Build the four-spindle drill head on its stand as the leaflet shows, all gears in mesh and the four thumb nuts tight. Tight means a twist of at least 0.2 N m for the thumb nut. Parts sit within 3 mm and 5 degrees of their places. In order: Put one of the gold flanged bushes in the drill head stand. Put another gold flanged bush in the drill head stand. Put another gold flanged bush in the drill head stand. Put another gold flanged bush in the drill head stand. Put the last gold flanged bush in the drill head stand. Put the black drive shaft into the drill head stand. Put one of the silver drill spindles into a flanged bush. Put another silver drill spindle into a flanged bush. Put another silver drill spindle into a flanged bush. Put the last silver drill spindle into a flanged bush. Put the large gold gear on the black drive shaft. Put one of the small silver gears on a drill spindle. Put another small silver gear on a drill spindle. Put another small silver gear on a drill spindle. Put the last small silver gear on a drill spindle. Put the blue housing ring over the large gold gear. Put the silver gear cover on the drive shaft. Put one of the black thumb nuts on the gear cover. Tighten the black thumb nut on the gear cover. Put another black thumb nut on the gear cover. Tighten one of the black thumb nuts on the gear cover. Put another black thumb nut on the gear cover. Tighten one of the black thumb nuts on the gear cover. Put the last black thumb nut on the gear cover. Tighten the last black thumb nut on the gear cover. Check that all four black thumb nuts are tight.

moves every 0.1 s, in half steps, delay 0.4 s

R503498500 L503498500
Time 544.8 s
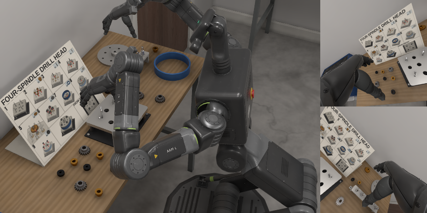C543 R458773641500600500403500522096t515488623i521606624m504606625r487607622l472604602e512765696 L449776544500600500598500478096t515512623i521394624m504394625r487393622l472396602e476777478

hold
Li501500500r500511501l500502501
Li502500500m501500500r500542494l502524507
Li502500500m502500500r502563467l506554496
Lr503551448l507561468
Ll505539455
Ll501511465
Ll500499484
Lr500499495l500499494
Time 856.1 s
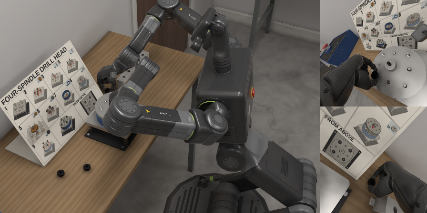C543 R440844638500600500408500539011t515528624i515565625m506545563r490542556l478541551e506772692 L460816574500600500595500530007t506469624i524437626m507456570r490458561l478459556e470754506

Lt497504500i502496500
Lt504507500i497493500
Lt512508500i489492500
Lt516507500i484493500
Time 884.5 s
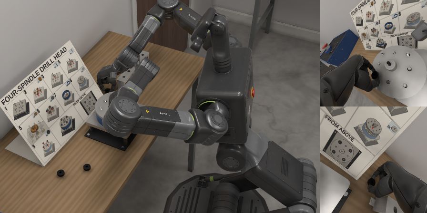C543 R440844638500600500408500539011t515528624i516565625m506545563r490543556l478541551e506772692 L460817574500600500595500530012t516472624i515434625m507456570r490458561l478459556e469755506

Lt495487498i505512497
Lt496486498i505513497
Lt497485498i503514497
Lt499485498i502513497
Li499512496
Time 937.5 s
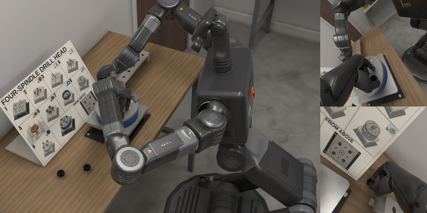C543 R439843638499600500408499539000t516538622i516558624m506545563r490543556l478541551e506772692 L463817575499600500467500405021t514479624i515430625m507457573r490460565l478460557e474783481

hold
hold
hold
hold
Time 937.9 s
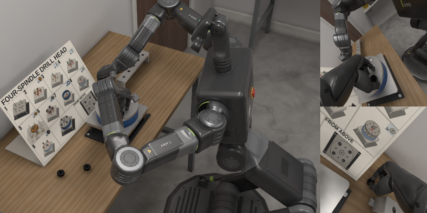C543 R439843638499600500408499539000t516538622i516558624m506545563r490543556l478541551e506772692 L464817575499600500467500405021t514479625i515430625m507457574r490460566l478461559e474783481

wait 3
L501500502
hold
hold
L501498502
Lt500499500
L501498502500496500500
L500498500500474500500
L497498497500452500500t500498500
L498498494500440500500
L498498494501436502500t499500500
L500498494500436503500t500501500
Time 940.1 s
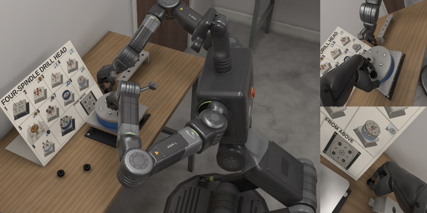C543 R439843638499600500408499539000t516538622i516558624m506545563r490543556l478541551e506772692 L462817574500600499551500414019t515476625i515428626m507457574r490460566l478461559e480778475

Li499503499
L497498497i499504499
hold
hold
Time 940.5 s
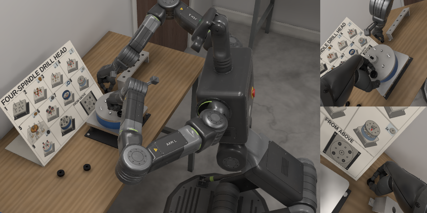C543 R439843638499600499408499539000t516538623i516558624m506545563r490543556l478541551e506772692 L462817574500600500565500424019t515476625i516428626m507457574r490460566l478461559e478776476

L499498496
hold
Lt500497500i499501500
L500498497t500495500i499499500
Lt500495500
L500498500t500495500
Lt500495500
hold
Lt500496500
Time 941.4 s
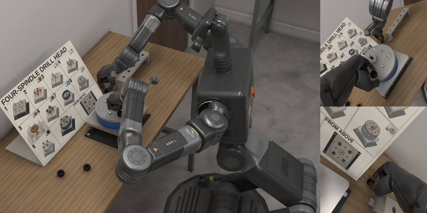C543 R440843638499600500408499539000t516538623i516558624m506545563r490543556l478541551e506772692 L462817574500600499565500424016t515473625i515428625m507457574r490460566l478461559e478776476

Lt500496500
Lt499496500
Lt499496500
Lt500498499i501503500
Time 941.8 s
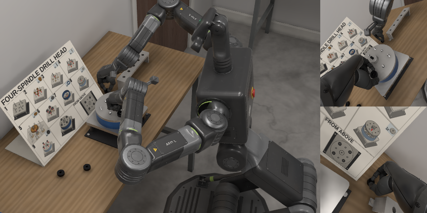C543 R439843638499600500408499539000t516537622i516558624m506545563r490543556l478541551e506772692 L462817574500600499565500424011t515468625i515427625m507457574r490460566l478461559e478776477

Lt501494498i501507499m500500498r500500498l501500499
Li501508499m500500497r500500497l501500497
Lt501493498i501508499m500500497
Lt500495498i500506499m500500497r500500497
Lm500500497r500500497l500500498
Lm500500497l500500498
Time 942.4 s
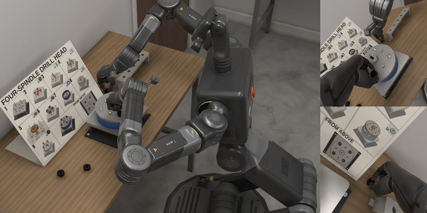C543 R439843638499600500408499539000t516537622i516558624m506545563r490543556l478541551e506772692 L462817574500600499565500424007t515464624i515428625m507457573r490460565l479461559e478776477

Lm500500497r500499497l500499498
hold
L503498500
hold
hold
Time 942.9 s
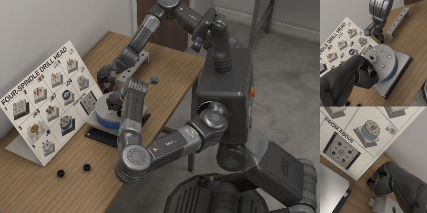C543 R439843638499600500408499539000t516537622i516558624m506545563r490543556l478541551e506772692 L462817574500600499565500424007t515464624i515429625m507457568r490460561l479460555e478776477

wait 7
L502498499500504500500
L502498499500514500500
L501498502500520500500
L501498502500522500500m500499499r500499499l500500499
L501498502500522500500
L500498500500522500500i501504499
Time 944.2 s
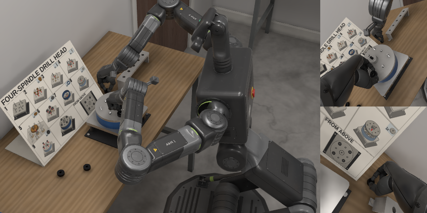C543 R439843638499600500408499539000t516538622i516558624m506545563r490543556l478541551e506772692 L462817574500600499563500423006t515464624i515429625m507457567r490459559l479459554e478776476

L502498499500522500500
L502498499500522500500
L503498500500522500500
L501498502500522500500
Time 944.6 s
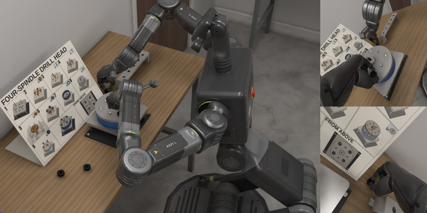C543 R439843638499600500408499539000t516538622i516558624m506545563r490543556l478541551e506772692 L462817574500600499550499414006t516464624i515430625m507456566r490458559l479459553e479778475

L500498500500522500500t498494498i500505499
L500498500500522500500t498493498i500505499m500500499r500499499
L503498500501522502500t499491497i501506499m500500498r500499498l500499499
L501498502501522502500t498491497i501507499
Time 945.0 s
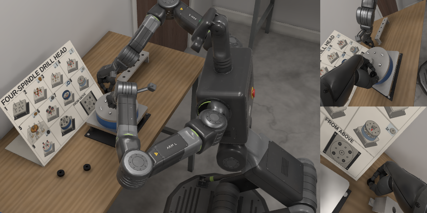C543 R439843638499600500408499539000t516538622i516558624m506545563r490543556l478541551e506772692 L463817574500600499536499407005t517463624i515431625m507456566r490458559l479459553e479779474

L501498502500522500500t498490497i501507499m500499498l500499498
L501498502500522500500t499489497r499499499
L500498500500524500500t498489496i501507498
L500498500500524500500t498489496i501507498
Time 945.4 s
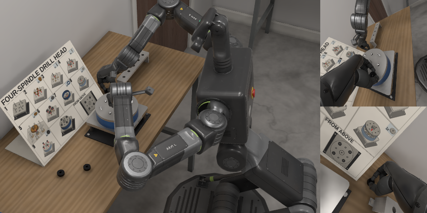C543 R439843638499600500408499539000t516538622i516558624m506545563r490543556l478541551e506772692 L463817574499600500520500402003t517462623i516433624m507456564r490458557l478459552e479781474

L501498502500522500500t498489496
L501498502500522500500
L501496502500522500500
L501498502498522501500r500500499
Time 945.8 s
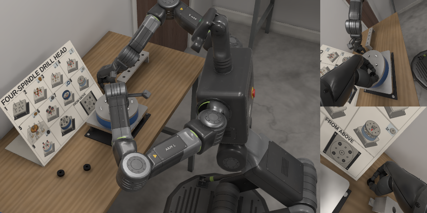C543 R439843638499600500408499539000t516538622i516558624m506545563r490543556l478541551e506772692 L463817573500600500503500400000t517460623i516436624m507455563r490457556l478458551e478783475

L501498502500522500500
L501498502500522500500t498490497
L500496503500518500500t499492497i500504499
hold
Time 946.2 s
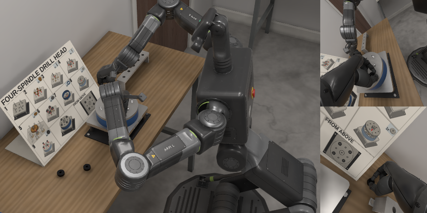C543 R439843638499600500408499539000t516538622i516558624m506545563r490543556l478541551e506772692 L463817573500600500487500401000t517458623i516438623m507455563r489457556l478458551e477784476

hold
Lt499492497i500503499
hold
L500498503500518500500
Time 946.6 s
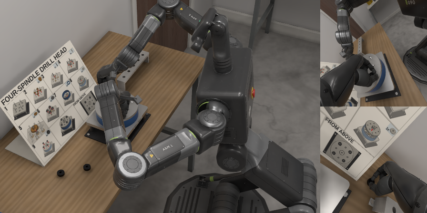C543 R439843638499600500408499539000t515538622i516558624m506545563r490543556l478541551e506772692 L463817572499600500474500403000t517457623i517441623m507455563r490457556l478458551e476785478

L502498499500548500500
L503498497498572501500
L500498497498580501500
L500498497500584500500
L501498502500500500500t497505503i499496503m499502511r500503510l501503509
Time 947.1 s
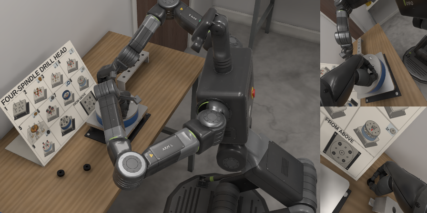C543 R440843638499600500408499539000t516538622i516558624m506545563r490543556l478541551e506772692 L464817573500600500469500405000t518454622i516441623m507455563r490457556l478458551e475786479

hold
Lt497504503i500499502
Li500504500
Li500506500
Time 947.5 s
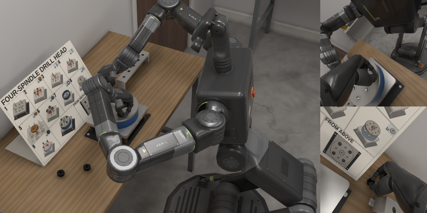C543 R439843638499600500408499539000t516537622i516558624m506545563r490543556l478541551e506772692 L463817571499600501424500435000t518453621i516441623m507455563r490457556l478458551e468789489

L501498502t498502500
Lt498514500i500497500
Lt497523499i499490500
Lt497526498i499488500
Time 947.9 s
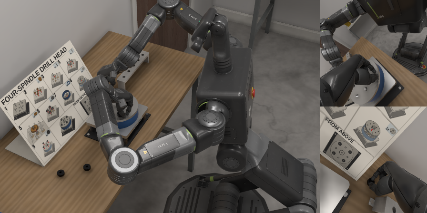C543 R439843638499600500408499539000t516538622i516558624m506545563r490543556l478541551e506772692 L464817572499600500435499424000t517456624i516439626m506457574r490460566l479461559e470789486

Lt499515499
Lt501502500
Lt501496501
hold
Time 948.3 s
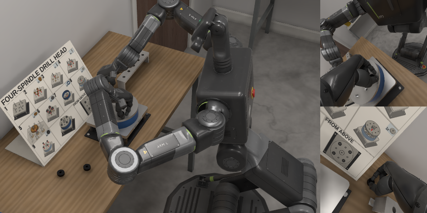C543 R439843638499600500408499539000t516538622i516558624m506545563r490543556l478541551e506772692 L464817572499600500435499424005t516467625i516439626m506457574r490460566l479461560e470789486

Lt500497501
hold
Lt500499500
hold
